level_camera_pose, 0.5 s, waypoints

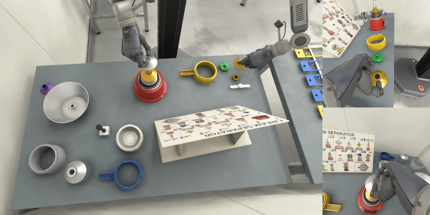R -37 552 379, 45 89 -8, -18 0 -98, 11, tips 17 28 107, 18 64 109, 6 45 63, -10 43 56, -22 42 51. L 445 753 534, -27 88 39, 82 0 57, 31, tips 16 -15 108, 16 -79 109, 6 -43 74, -10 -41 66, -22 -39 60. Base. Camera 791, 2 94 33, 100 -2 0
R491638345545589492482500402011t500500500i500500500m500500500r500500500l500500500 L611688383473588539582500557031t500500500i500500500m500500500r500500500l500500500 B500500500

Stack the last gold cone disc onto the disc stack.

R490642345546588490482498402000t499503497i501493496 L611694384474588538582500557019t501493499i501510499m500500499
